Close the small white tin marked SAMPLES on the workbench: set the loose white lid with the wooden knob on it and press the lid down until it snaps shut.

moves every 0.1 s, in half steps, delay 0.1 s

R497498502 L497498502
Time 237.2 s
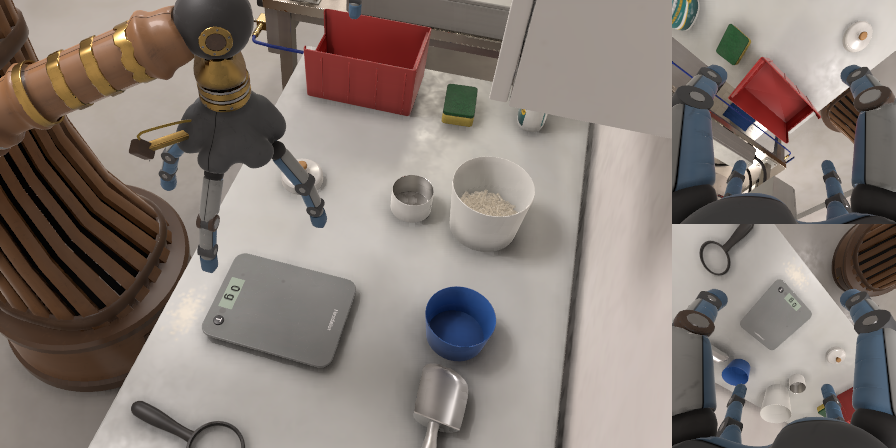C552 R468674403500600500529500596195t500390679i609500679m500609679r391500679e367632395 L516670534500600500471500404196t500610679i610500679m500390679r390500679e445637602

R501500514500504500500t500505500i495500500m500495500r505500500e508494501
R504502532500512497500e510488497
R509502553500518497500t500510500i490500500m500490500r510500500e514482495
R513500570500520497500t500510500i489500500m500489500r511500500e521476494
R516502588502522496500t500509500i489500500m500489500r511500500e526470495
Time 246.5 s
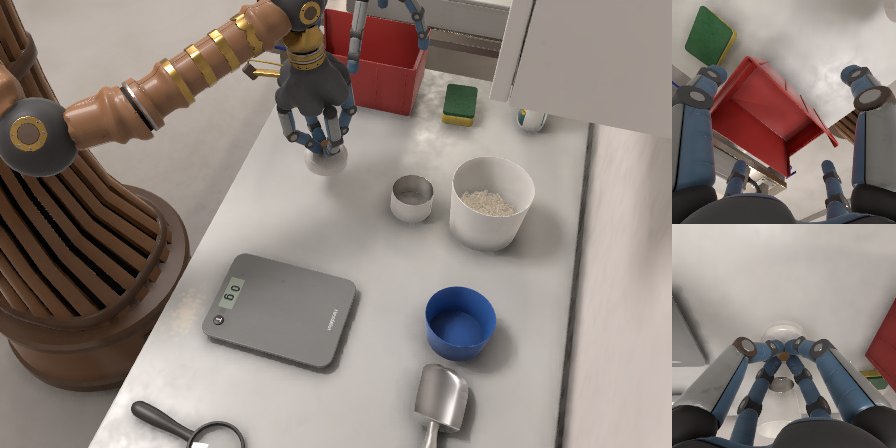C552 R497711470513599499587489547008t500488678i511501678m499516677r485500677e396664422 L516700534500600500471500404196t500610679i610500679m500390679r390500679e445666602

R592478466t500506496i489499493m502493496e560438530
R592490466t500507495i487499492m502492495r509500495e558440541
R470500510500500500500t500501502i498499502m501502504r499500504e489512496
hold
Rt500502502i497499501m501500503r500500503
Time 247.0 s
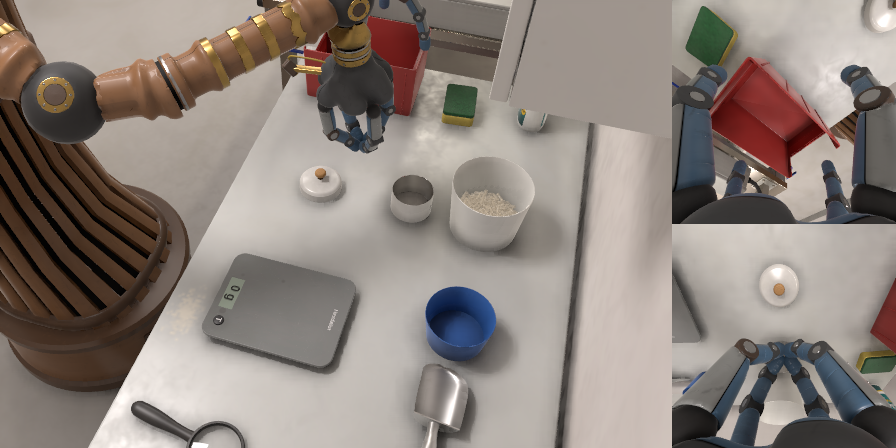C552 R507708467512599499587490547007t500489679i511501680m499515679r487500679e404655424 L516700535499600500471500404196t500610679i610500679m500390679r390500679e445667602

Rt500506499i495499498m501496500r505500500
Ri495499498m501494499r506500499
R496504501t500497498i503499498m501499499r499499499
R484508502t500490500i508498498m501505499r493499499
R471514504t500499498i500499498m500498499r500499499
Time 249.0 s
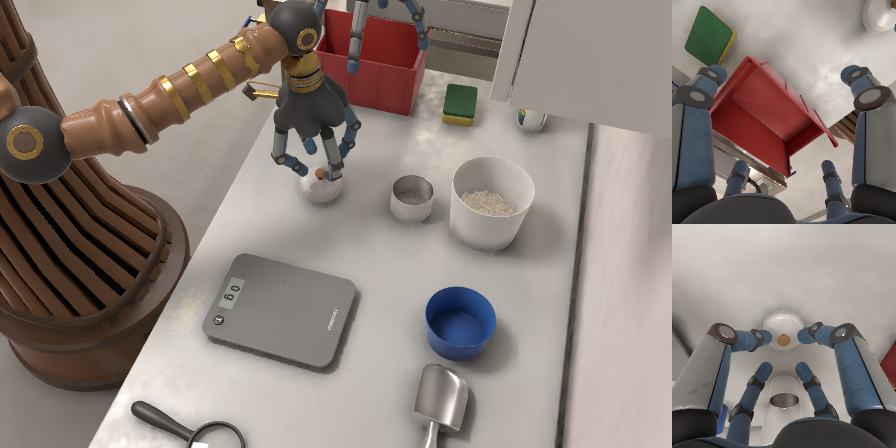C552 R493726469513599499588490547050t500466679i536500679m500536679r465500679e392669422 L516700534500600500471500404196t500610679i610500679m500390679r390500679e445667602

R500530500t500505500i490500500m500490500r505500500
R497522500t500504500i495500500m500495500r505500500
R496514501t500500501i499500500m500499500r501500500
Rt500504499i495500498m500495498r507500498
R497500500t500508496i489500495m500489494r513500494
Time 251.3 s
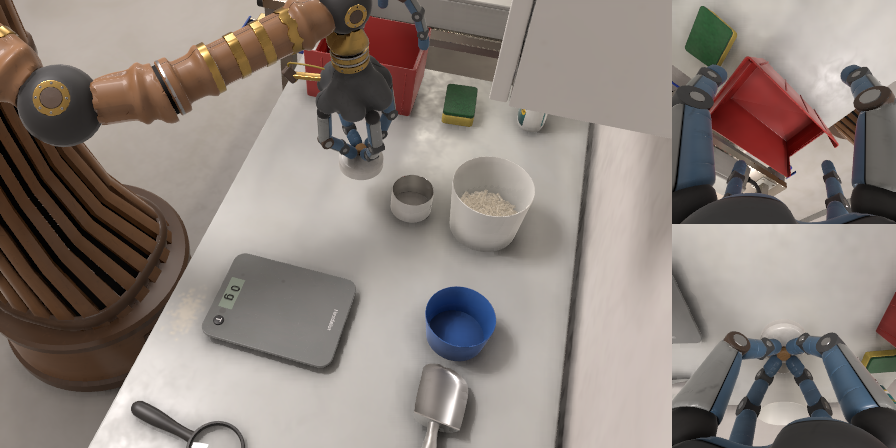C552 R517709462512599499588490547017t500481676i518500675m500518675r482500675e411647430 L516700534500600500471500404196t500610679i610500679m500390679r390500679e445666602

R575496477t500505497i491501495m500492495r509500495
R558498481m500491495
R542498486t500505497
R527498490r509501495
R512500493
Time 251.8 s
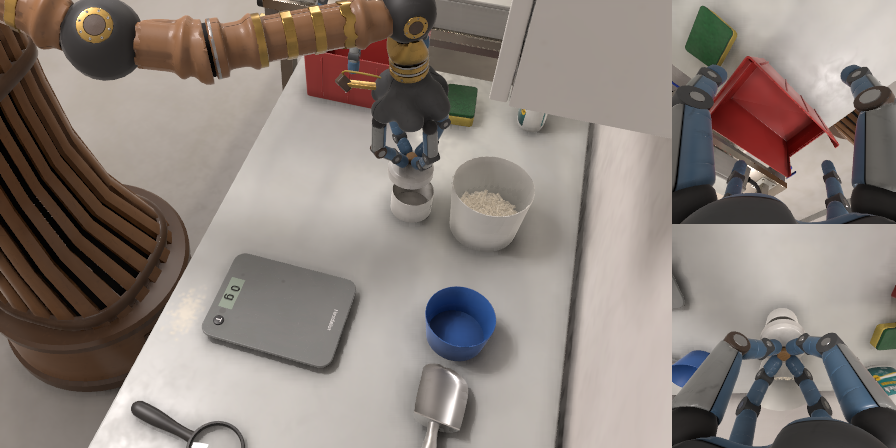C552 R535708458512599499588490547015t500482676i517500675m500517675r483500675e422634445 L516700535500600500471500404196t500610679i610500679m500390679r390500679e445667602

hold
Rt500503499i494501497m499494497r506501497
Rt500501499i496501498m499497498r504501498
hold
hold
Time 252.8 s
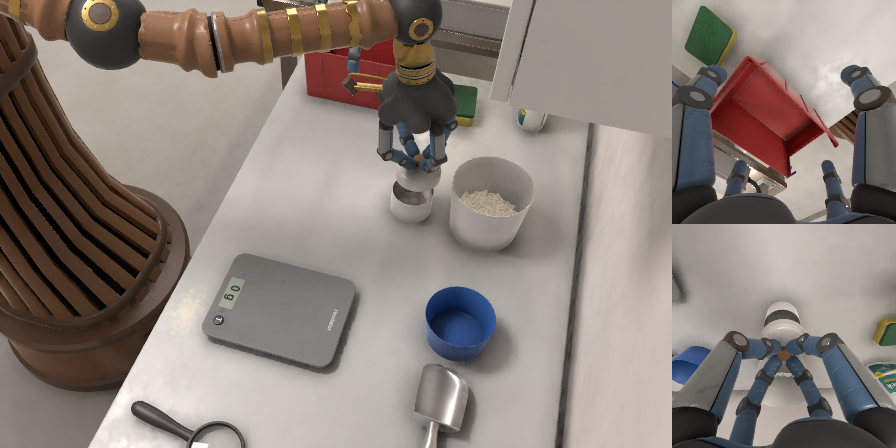C552 R536709457513599499588489547017t500481675i518500675m500518675r482500675e422635444 L516700534500600500471500404196t500610679i610500679m500390679r390500679e445667602

hold
R492506499
R489518498
R488526497
R489528498
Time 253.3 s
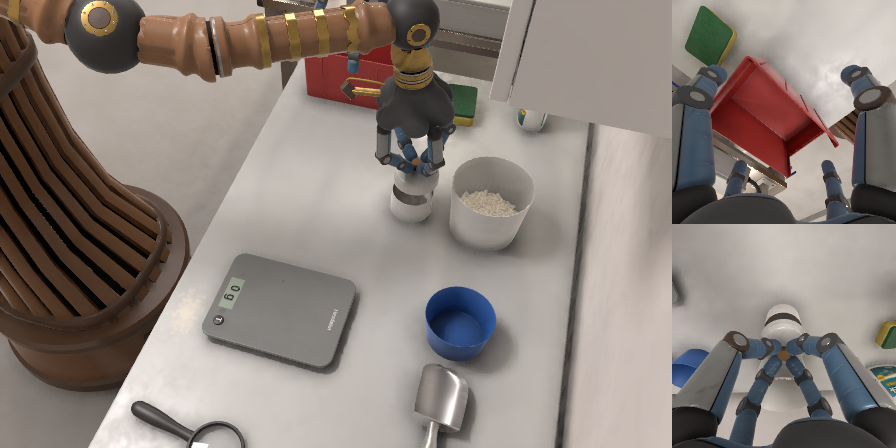C552 R535713457513599499588489547017t500481675i518500675m500518675r482500675e421637444 L516700534500600500471500404196t500610679i610500679m500390679r390500679e445667602

R490530500
R493528500i496501498
R496522501
R497516500
R494512499
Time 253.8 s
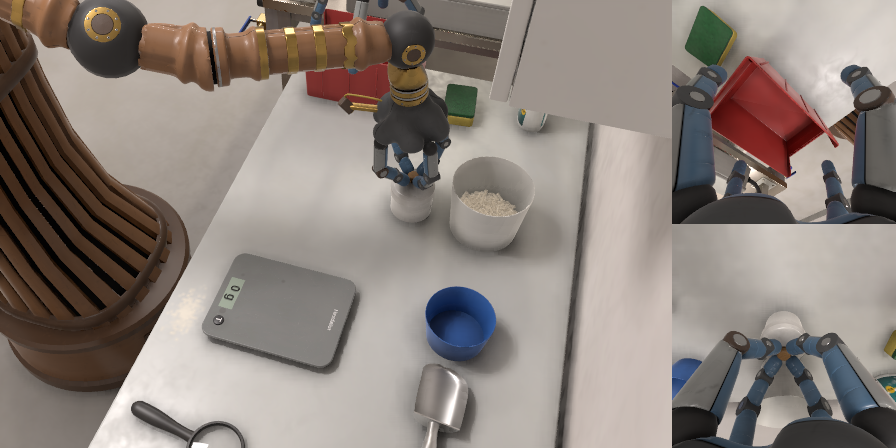C552 R535720457513599499588489547017t500481675i518500675m500518675r482500675e421639447 L516700535500600500471500404196t500610679i610500679m500390679r390500679e445667602

R494508499
R494504499t500501500
hold
hold
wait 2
R493498500
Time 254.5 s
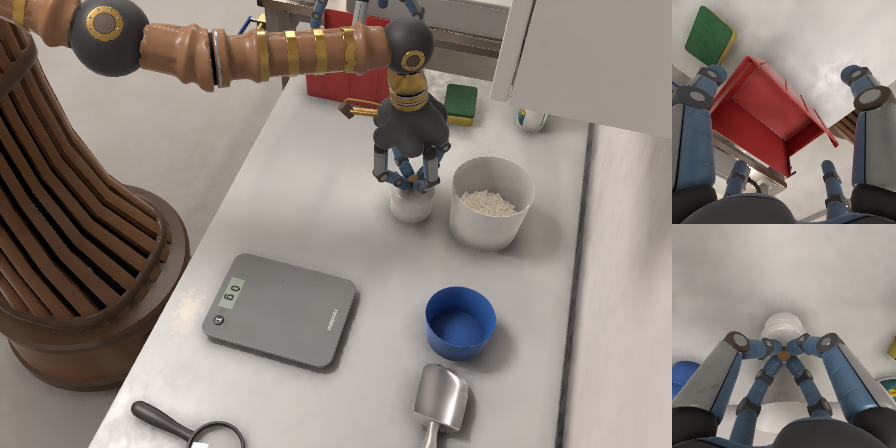C552 R535722457513599499588489547017t500482676i518500675m500518675r482500675e421640447 L516700535500600500471500404196t500610679i610500679m500390679r390500679e445667602

Rm500495498
Rr505500497
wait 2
R493500498
R493504498
R493508500t500501499i495500497r506500497
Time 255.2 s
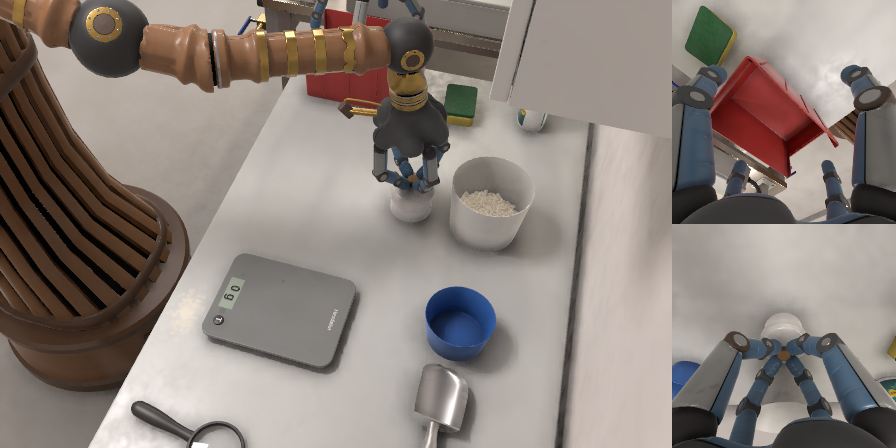C552 R535722457513599499588489547016t500482676i518500675m500518675r482500675e421640447 L516700535500600500471500404196t500610679i610500679m500390679r390500679e445667602

R493508500t500503499i493500496m500493496r507500496
R493506500t500504498i492500495m500491495r509500495
R494508499r510500495
R494510499i492500496m500491495
hold
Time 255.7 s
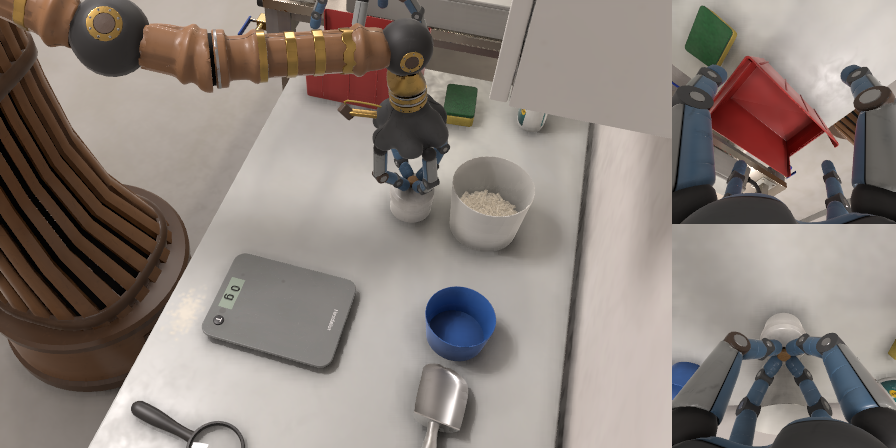C552 R535723457513599499588489547015t500482675i517500674m500517674r483500675e421640448 L516700535500600500471500404196t500610679i610500679m500390679r390500679e445666602

R492510499
Rr509501495
hold
hold
R494502499t500502499i496500498m500495498r505500498
R494504499t500499500i499500500m500499500r500500501
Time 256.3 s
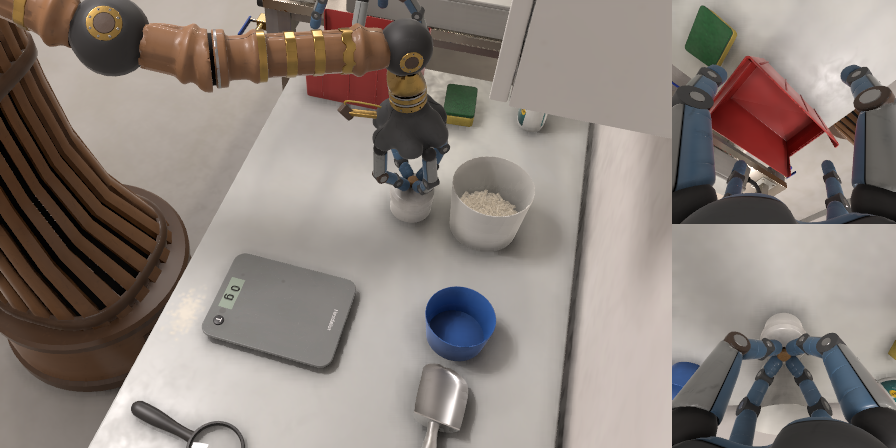C552 R535722457513599499588489547015t500482675i517500674m500517675r483500675e421640448 L516700535500600500471500404196t500610679i610500679m500390679r390500679e445666602

R493504500i501500500m500501500r499500500
R493498500
R493488500t500499500
R493476500t500500499
R490454500t500493500i506500500m500506500r494500500
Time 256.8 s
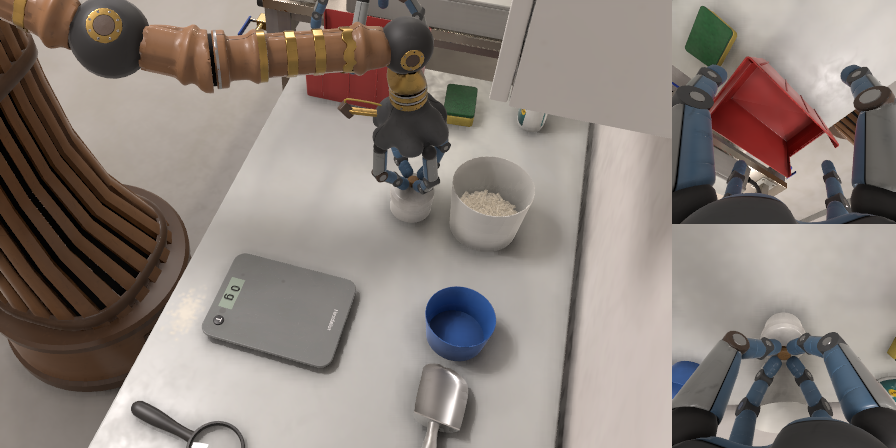C552 R534720457513599498588489547018t500481675i518501675m500519675r481500675e421640446 L516700534500600500471500404196t500610679i610500679m500390679r390500679e445667602

R487432500t500493502i507500502m500507502r493500502
R474418499t500487503i514500503m500514503r487500503
R460414503t500492503i510500503m500509503r491500503
R450426503t500489502i513499503m500512502r488500502e481498454
R447446502t500487501i514499501m500514501r486500501
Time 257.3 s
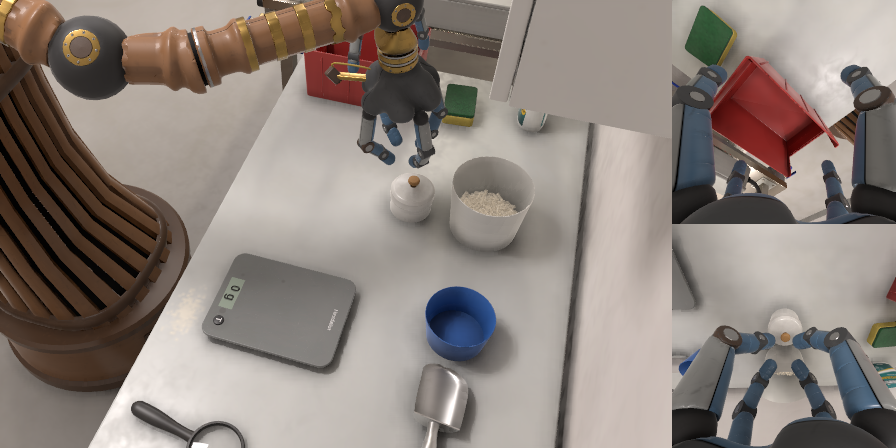C552 R527700457514599498588488547045t500467678i532500678m500532678r468500678e415641433 L516700535500600500471500404196t500610679i610500679m500390679r390500679e445666602

R454462502t500484501i517500501m500518501r482500501
R464472502t500482501i519500501m500519501r481500501
R480484503t500483500i518500500m500518500r482500500
R491494502i512500500m500512500
hold
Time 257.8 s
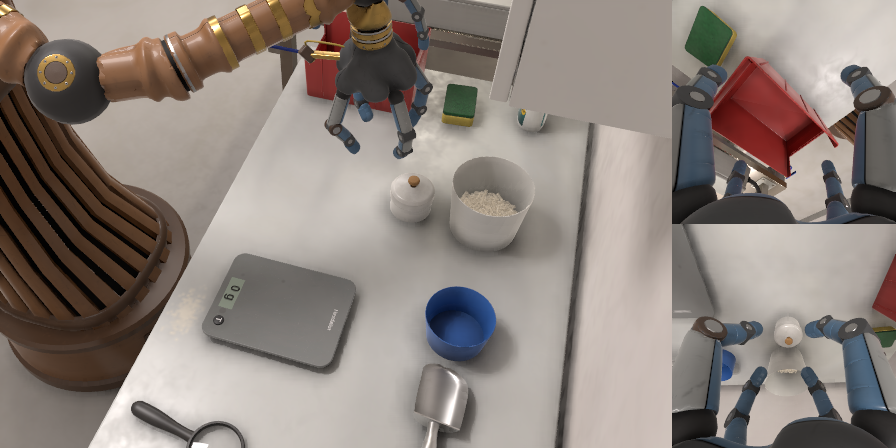C552 R519694458513599498588489547096t500442679i557500679m500557679r443500679e412643427 L516700534500600500471500404196t500610679i610500679m500390679r390500679e445666602

hold
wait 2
R497498500
R500498500
hold
hold
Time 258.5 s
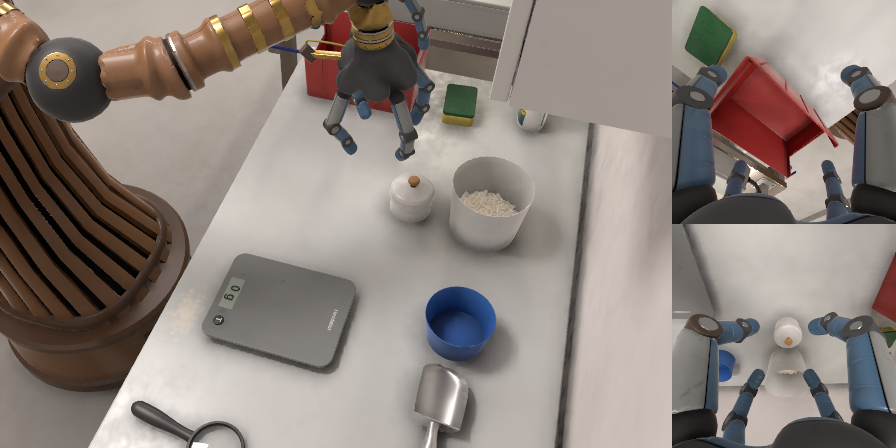C552 R520694458513599499588489547100t500440679i559500679m500559679r441500679e412643427 L516700534500600500471500404196t500610679i610500679m500390679r390500679e445666602

hold
hold
hold
hold
hold
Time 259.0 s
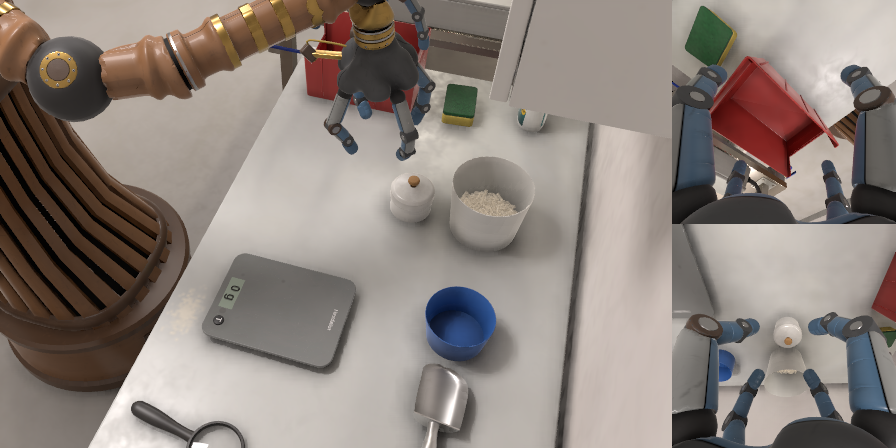C552 R520694458513599499588489547100t500440679i559500679m500559679r441500679e412643427 L516700534500600500471500404196t500610679i610500679m500390679r390500679e445666602

hold
hold
hold
hold
hold
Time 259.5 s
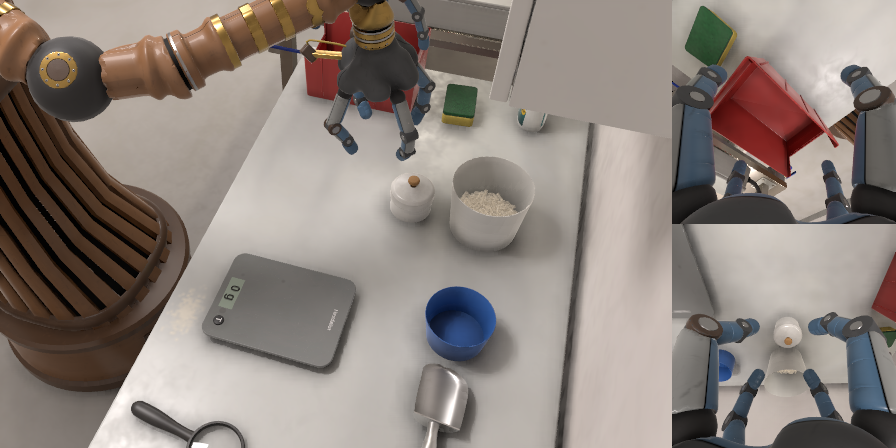C552 R520694458513599499588489547100t500440679i559500679m500559679r441500679e412643427 L516700534500600500471500404196t500610679i610500679m500390679r390500679e445666602

done
